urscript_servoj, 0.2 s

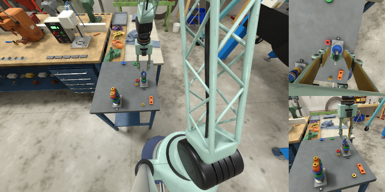R joints -15 36 114 1 30 14, 698 180 185, 0 1 -100, 0 -100 -1, 61. Torso joints 260. Camera 48 207 793, 51 -3 -86, -5 -100 0
servoj([-0.2575, 0.6266, 1.9888, 0.0224, 0.5280, 0.2375])
rq_move(167)
set_torso([0.260])

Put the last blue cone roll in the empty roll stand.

servoj([-0.2672, 0.6134, 1.9383, 0.0201, 0.5976, 0.2499])
